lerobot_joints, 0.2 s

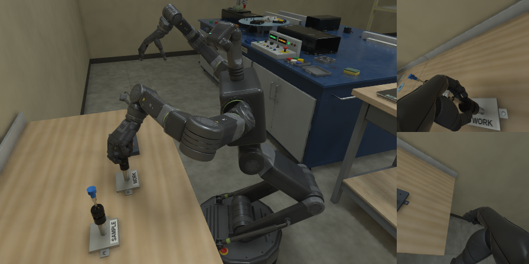R joints 133 51 -74 105 -88 104 -126, 450 -222 1154, 0 0 -100, 100 0 0, 96, tips 15 -12 123, 21 106 124, 4 106 125, -13 107 122, -28 104 102. L joints 146 64 -120 121 76 -98 100, 455 351 975, 0 0 -100, -64 -77 0, 27, tips 16 -26 124, 23 -69 125, 6 -68 124, -10 -41 58, -21 -41 52. Torso joints 180. Camera 147 1084 1525, 5 -85 -52, -100 -6 -1
{"right_j1.pos": 133.3, "right_j2.pos": 50.7, "right_j3.pos": -73.6, "right_j4.pos": 105.3, "right_j5.pos": -88.3, "right_j6.pos": 103.9, "right_j7.pos": -125.6, "right_grip.pos": 100, "right_thumb_x.pos": 14.9, "right_thumb_y.pos": -12.0, "right_thumb_z.pos": 123.1, "right_index_x.pos": 21.1, "right_index_y.pos": 105.7, "right_index_z.pos": 124.2, "right_middle_x.pos": 3.9, "right_middle_y.pos": 106.2, "right_middle_z.pos": 125.3, "right_ring_x.pos": -12.5, "right_ring_y.pos": 106.7, "right_ring_z.pos": 121.6, "right_little_x.pos": -28.2, "right_little_y.pos": 104.4, "right_little_z.pos": 102.2, "left_j1.pos": 145.8, "left_j2.pos": 63.7, "left_j3.pos": -120.5, "left_j4.pos": 121.3, "left_j5.pos": 76.0, "left_j6.pos": -97.7, "left_j7.pos": 99.6, "left_grip.pos": 28, "left_thumb_x.pos": 15.9, "left_thumb_y.pos": -26.4, "left_thumb_z.pos": 124.1, "left_index_x.pos": 23.5, "left_index_y.pos": -68.7, "left_index_z.pos": 125.0, "left_middle_x.pos": 6.3, "left_middle_y.pos": -68.0, "left_middle_z.pos": 124.2, "left_ring_x.pos": -9.6, "left_ring_y.pos": -40.8, "left_ring_z.pos": 57.8, "left_little_x.pos": -21.5, "left_little_y.pos": -40.6, "left_little_z.pos": 52.5, "t1.pos": 179.9}

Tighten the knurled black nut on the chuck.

{"right_j1.pos": 133.3, "right_j2.pos": 50.7, "right_j3.pos": -73.7, "right_j4.pos": 105.2, "right_j5.pos": -88.4, "right_j6.pos": 103.9, "right_j7.pos": -125.6, "right_grip.pos": 100, "right_thumb_x.pos": 14.9, "right_thumb_y.pos": -11.9, "right_thumb_z.pos": 123.1, "right_index_x.pos": 21.1, "right_index_y.pos": 105.6, "right_index_z.pos": 124.3, "right_middle_x.pos": 3.9, "right_middle_y.pos": 106.2, "right_middle_z.pos": 125.3, "right_ring_x.pos": -12.6, "right_ring_y.pos": 106.7, "right_ring_z.pos": 121.6, "right_little_x.pos": -28.2, "right_little_y.pos": 104.3, "right_little_z.pos": 102.2, "left_j1.pos": 145.8, "left_j2.pos": 74.3, "left_j3.pos": -117.5, "left_j4.pos": 123.3, "left_j5.pos": 75.0, "left_j6.pos": -84.3, "left_j7.pos": 68.8, "left_grip.pos": 13, "left_thumb_x.pos": 16.2, "left_thumb_y.pos": -37.3, "left_thumb_z.pos": 121.7, "left_index_x.pos": 22.8, "left_index_y.pos": -63.8, "left_index_z.pos": 124.0, "left_middle_x.pos": 6.3, "left_middle_y.pos": -65.3, "left_middle_z.pos": 123.5, "left_ring_x.pos": -9.7, "left_ring_y.pos": -41.1, "left_ring_z.pos": 57.1, "left_little_x.pos": -21.3, "left_little_y.pos": -41.0, "left_little_z.pos": 51.8, "t1.pos": 179.7}
